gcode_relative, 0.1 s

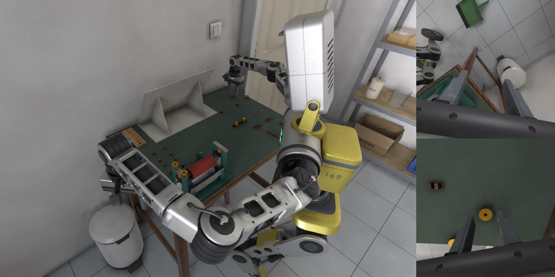R 426 -647 48, 0 0 -100, 97 -24 0, 38. L 480 372 221, 1 0 -100, 98 20 1, 60. Base. Camera 158 684 805, 23 -72 -65, -95 -32 2

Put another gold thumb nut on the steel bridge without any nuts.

T1 G91 G1 X0.2 Y0.1 Z-7.4
